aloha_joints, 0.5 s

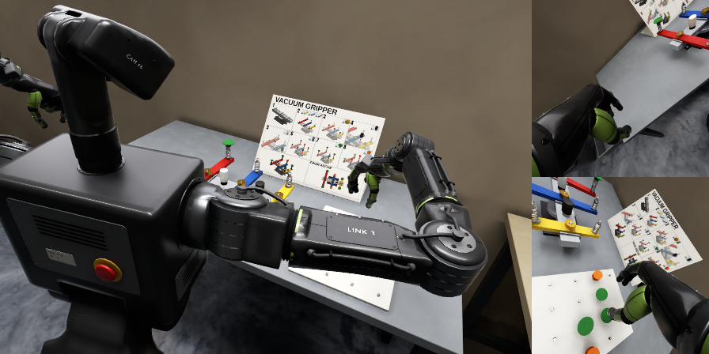R joints 72 89 -65 97 108 -64 -30, 427 -440 153, 1 0 -100, 82 58 1, 54, tips 15 12 124, 24 81 125, 7 82 125, -10 40 66, -21 39 59. L joints 44 120 -32 117 123 -58 -12, 324 421 267, 1 0 -100, -94 34 -1, 20, tips 15 -22 124, 15 -71 125, 7 -44 74, -10 -40 66, -21 -39 60. Torso joints 410. Base. Camera -361 -347 660, 83 19 -53, 26 -96 6
[0.775, 2.086, -0.551, 2.040, 2.152, -1.021, -0.209, 0.21, 0.015, -0.022, 0.124, 0.015, -0.071, 0.125, 0.007, -0.044, 0.074, -0.010, -0.040, 0.066, -0.021, -0.039, 0.060, 1.251, 1.551, -1.135, 1.700, 1.886, -1.112, -0.521, 0.57, 0.015, 0.012, 0.124, 0.024, 0.081, 0.125, 0.007, 0.082, 0.125, -0.010, 0.040, 0.066, -0.021, 0.039, 0.059, 0.410, 0.000, 0.000, 0.000]

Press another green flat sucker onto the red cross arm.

[0.784, 2.092, -0.557, 2.044, 2.156, -1.021, -0.212, 0.21, 0.014, -0.022, 0.124, 0.015, -0.072, 0.125, 0.007, -0.043, 0.074, -0.010, -0.040, 0.066, -0.021, -0.040, 0.060, 1.251, 1.559, -1.135, 1.708, 1.890, -1.109, -0.521, 0.57, 0.015, 0.012, 0.124, 0.024, 0.081, 0.125, 0.006, 0.081, 0.125, -0.010, 0.040, 0.066, -0.021, 0.039, 0.059, 0.410, -0.004, 0.000, 0.007]
